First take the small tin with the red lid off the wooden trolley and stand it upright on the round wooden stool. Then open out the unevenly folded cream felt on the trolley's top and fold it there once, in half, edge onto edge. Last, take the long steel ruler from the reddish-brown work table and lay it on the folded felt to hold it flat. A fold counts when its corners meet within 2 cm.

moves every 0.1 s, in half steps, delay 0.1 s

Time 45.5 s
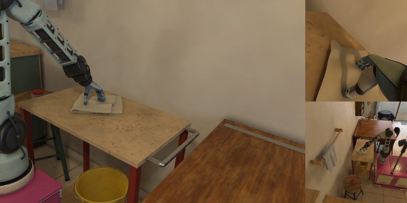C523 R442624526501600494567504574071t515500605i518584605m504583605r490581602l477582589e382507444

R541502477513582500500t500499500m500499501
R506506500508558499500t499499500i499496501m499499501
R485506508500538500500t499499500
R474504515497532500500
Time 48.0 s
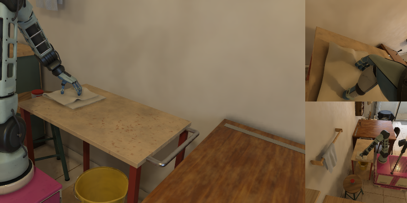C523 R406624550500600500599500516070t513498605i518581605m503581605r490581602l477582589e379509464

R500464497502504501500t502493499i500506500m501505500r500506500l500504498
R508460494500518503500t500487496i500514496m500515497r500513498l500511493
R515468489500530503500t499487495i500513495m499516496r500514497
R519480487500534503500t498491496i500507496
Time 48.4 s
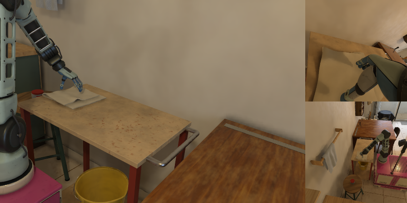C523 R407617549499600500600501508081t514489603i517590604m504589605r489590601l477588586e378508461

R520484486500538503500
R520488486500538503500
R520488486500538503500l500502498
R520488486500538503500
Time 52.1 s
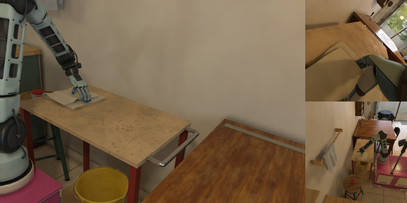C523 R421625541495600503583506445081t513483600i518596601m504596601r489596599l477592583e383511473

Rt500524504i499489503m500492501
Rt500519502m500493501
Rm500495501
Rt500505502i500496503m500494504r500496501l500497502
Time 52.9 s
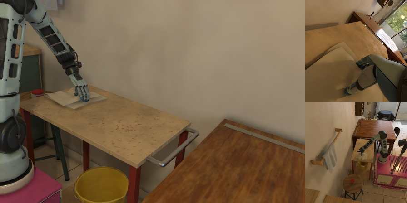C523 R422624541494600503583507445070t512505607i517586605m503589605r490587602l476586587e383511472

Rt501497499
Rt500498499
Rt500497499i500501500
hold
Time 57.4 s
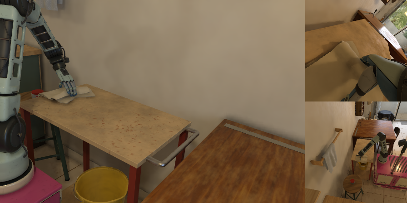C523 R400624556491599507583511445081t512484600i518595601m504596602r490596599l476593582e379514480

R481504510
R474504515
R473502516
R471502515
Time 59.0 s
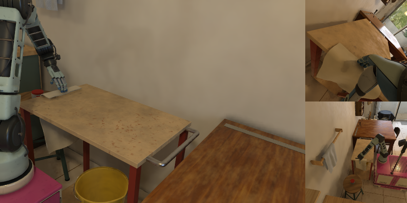C523 R385624566491599507583511445081t512484600i518595601m503595603r490596599l476593582e375517489

R498504499
hold
hold
hold
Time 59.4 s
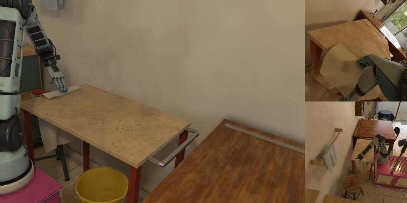C523 R385624566491599507583511445081t512484600i518595601m503596602r490596599l476593582e375517489

hold
hold
hold
hold
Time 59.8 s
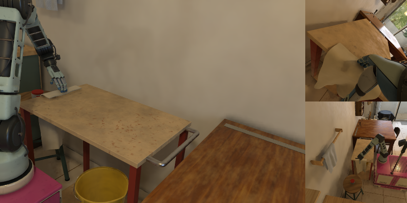C523 R385624566491599507583511445081t512484600i518595601m503596602r490596599l476593582e375517489

hold
hold
hold
hold
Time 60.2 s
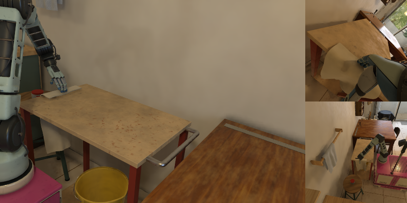C523 R385624566491599507583511445081t512484600i518595601m503596602r490596599l476593582e375517489

hold
R500502497
R509502492
R520504486m500496501
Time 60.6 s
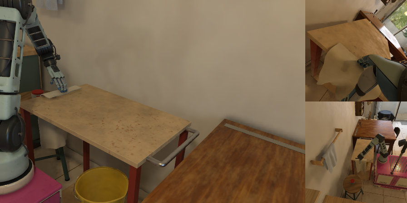C523 R385624566491599507583511445081t512484600i518595601m503596602r490596599l476593582e375517489

R528504479
R535506475m501504500
R537506472m500507500
R539506473m500510500
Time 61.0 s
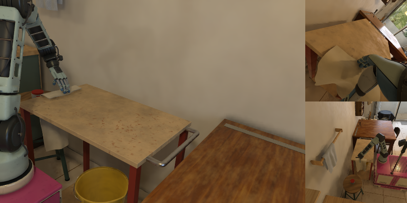C523 R390624562491599507583512445081t512484600i518595601m503586603r490596599l476593582e377516486

R540506471m500514499
R540508471m500515499
R539508473m500516498
R536508473m500515497
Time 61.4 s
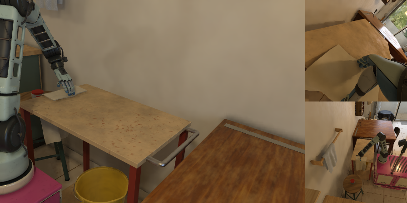C523 R398624557491599507583511445081t512484600i518595601m504589603r490596599l476593582e379514481

R531508476m500512497
R524506481m500510498
R515506489m500506499
Rm500505499
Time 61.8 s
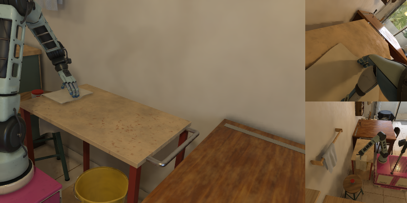C523 R404624553491599506583511445081t512484600i518596601m504599601r490596599l476593582e380513478

Rm500503499
Rm500502500
Rm500501501
Rm499500501
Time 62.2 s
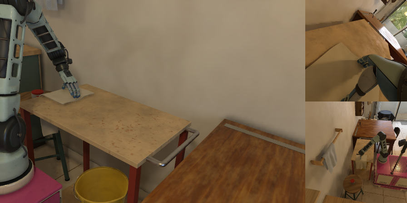C523 R405624552491599506583511445081t512484600i518596600m504601601r490596599l476593582e380513478

Rm499499501
Ri500498501m499499501
Rm500498501
Rm500497502
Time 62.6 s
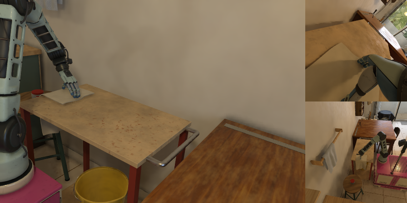C523 R405624552491599506583511445081t512484600i518596601m503600601r490596599l476593582e380513478

hold
Rm500496502
Rm500495502
hold
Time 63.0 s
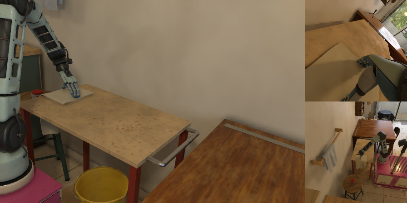C523 R405624552491599506583511445081t512484600i518595601m503599601r490596599l476593582e380513478

R500504497m499494502
R511504491
R521504484i501500500m499494502
R531504476m500496501
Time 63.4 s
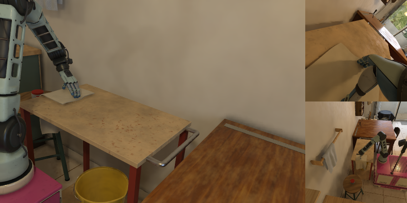C523 R406624552491599506583511445081t512484600i517594602m503596602r490596599l476593582e380513477

R539504470m500501501
R547502466i500501499m500506500
R548502465m500508500
R547504466m500511499
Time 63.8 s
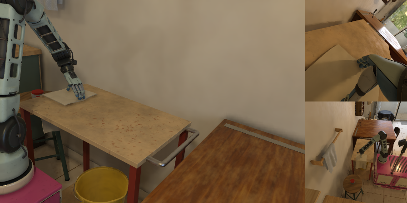C523 R414624546491599507583512445081t512484600i518594601m503586603r490596599l476593582e382511473

R547502466m500511499
R547502466m501512498
R548502465m501510498
R547502466
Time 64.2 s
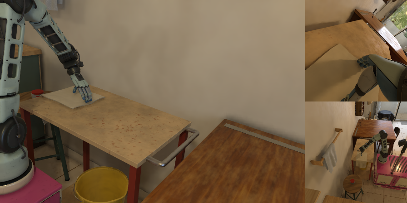C523 R424624540490599507583512445081t512484600i518595601m503594603r490596599l476593582e383510469

R547502466
R547502466
R547500466
R547502466m500502500
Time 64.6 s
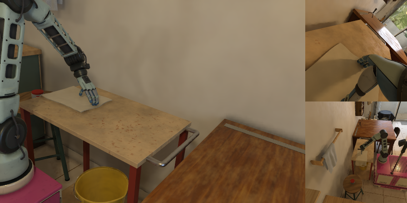C523 R434624533490599507583512445081t512484600i518595600m504599601r490596599l476593582e385510466

R547502466
R547502466m499501500
R547502466m499500500
R546502468
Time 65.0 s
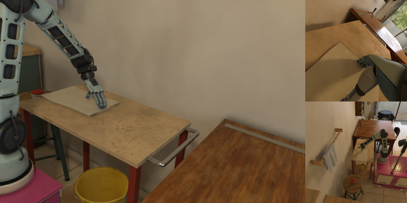C523 R444624526490599507583512445081t512484600i518595600m504598602r490596599l476593582e387509464

R547502466m500501500
R547500466m500501500
R544500467
R543502468
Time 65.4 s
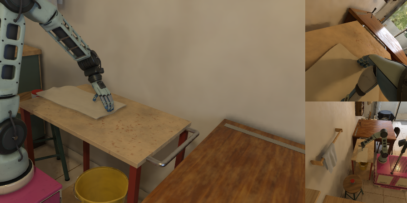C523 R453624521490599507583512445081t512484600i518595600m503596602r490596599l476593582e388509462

R540502471
R531502476
R523502483
R511502491
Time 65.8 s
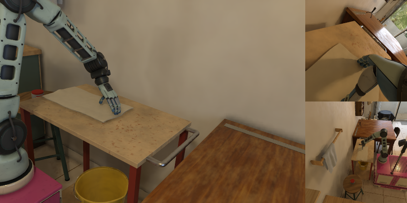C523 R462624514490599507583512445081t512484600i518595600m503595602r490596599l476593582e390509462

hold
hold
R500484497t501499500m501503500r500501500
R501466496500500500500t501503502i499498501m501498502r500496502l501493505
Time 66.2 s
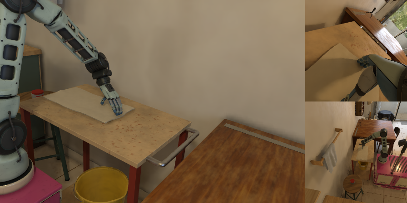C523 R464624513490599507583512445081t512484600i518595600m503595602r490596599l476593582e390509462

R506452492497500495500t500512504i499491505m500487503r500488503l501488507
R511450491492502488500t500513504m500486503r500487503l500493505
R512460492490500487500t500511503i500489504m500488502r500490501
R509474492492500488500t500504501i500493501r500495500l500498501
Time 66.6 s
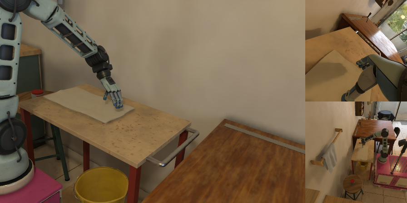C523 R466614512496600503583505444080t513494604i517588605m504585605r490585602l476584588e388508457

R505488494m500497500l500501500
Rm500501500l500504498
Rt500503502i500495501m500497500l500501499
Rt500501500i500499500m500499500l500497502
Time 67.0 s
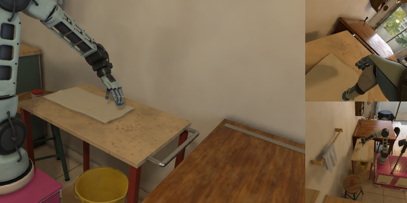C523 R467612511500600500583500444072t513497605i517582605m504582605r490581602l476586587e388508457

R498500499t500506501i500497501r500495500l501491504
R498512499500498500500t500499499i500500499m500497500l500502499
R498526499500496500500t500506499i500491500m500495500r500494500l500499501
R497536497500496500500t500507499r500494500l500493502
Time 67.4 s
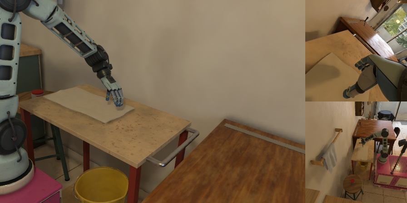C523 R467614511500600500583500445066t513500605i517578606m504578605r490577602l477583589e388508457

R498540496500496500500i500496500m500495500l500496502
R500536497i500498500m500495500l500493502
R498530499t500506500i500497500m500497500l500496501
R498516499t501518498i500490499m500495499
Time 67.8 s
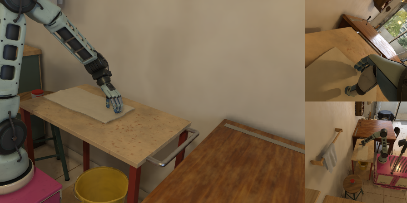C523 R467623510500600500585500447052t513507604i517572606m504572605r490572602l477576591e390509462

Rt500505500i500498500m500498500
Rt500496500i500502500m499500500
Rt499490501i501505500
Ri501505499
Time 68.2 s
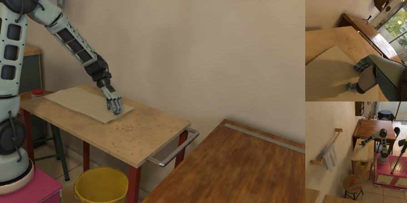C523 R467624510500600500585500447044t513513604i517568606m503570605r490572602l477573592e391509463

Rt500495500i501504500
hold
Ri499500500
Ri499499500m500502501
Ri500499500
Ri500499500
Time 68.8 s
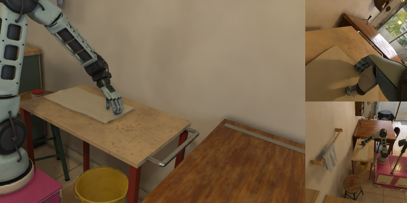C523 R467624510500600500585500447051t512507605i518571605m503570605r490572602l477573592e391509463

Ri500498500
Rt500501500i500499500m501502500
R498500499
R498506499
R498510499
R498498499t500501500m500502501
hold
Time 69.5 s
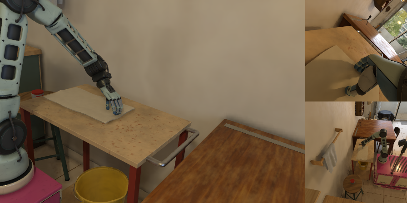C523 R467624510500600500585500447051t513507605i518571605m504570605r490572602l477573592e391510463

Rm500502501
hold
Rt500501500
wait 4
R498502499
Rt500503500i500497500m500498500r500497500l500497500
Rt500505500i500495500m500495500r500495500l500495500
Rr500495500l500495500
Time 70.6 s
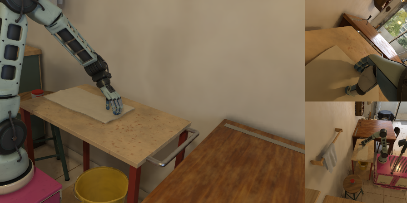C523 R467624510500600500585500447050t513508605i518570605m504571605r490570602l477571592e391509463

Rt500505500i500495500m500495500r500495500l500495500
Ri500495500m500495500r500495500l500495500
Rt500504500i500495500m500495500r500495500l500495500
Rt500504500i500495500m500495500r500496500l500495500
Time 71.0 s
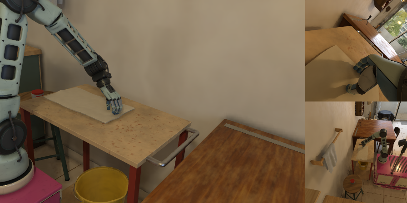C523 R467624510500600500585500447041t513511605i518565605m504565605r490564602l477565592e391509463

Rt500505500i500495500m500495500r500496500l500495500
Rt500505500i500495500m500495500r500496500l500495500
Rt500505500i500495500m500495500r500496500l500495500
Rt500506500i500495500m500495500r500496500l500495500
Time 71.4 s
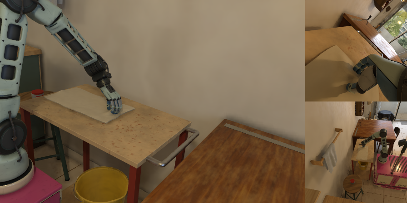C523 R467624510500600500585500447033t512514605i518560605m504560605r490559602l476559592e391509463

Rt500506500i500494500m500495500r500496500l500495500
Rt500506500i500494500m500495500r500496500l500495500
Rt500507500i500494500m500495500r500496500l501495500
Rt500507499i500494499m500495500r500496500l501495500
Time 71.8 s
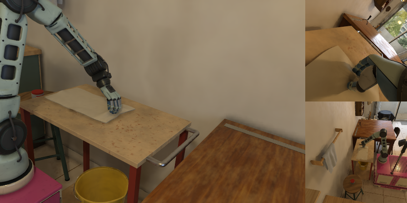C523 R467624510500600500585500447025t512518605i518556606m504555605r490555602l476553592e391509463

Rt500508499i500494499m500495500r500496500l500495500
Rt500508499i500494500m500495500r500496500l500495500
Rm500496500r500496500l500495500
Rt500506500i500495500m500496500r500496500l500495500
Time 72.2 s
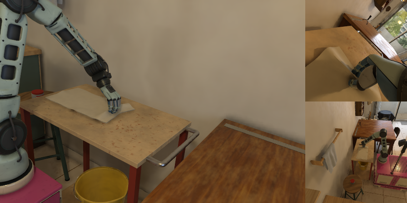C523 R467624510500600500585500447011t512525605i518548605m504548605r490549602l477547592e391509463

Rt501506500i500494500m500496500r500496500l500495500
Rt501506500i500494500m500496501r500496500l500496500
Rt501508499i500493498m500496500r500496500
Rt501504499i500498499m500495500r500496500
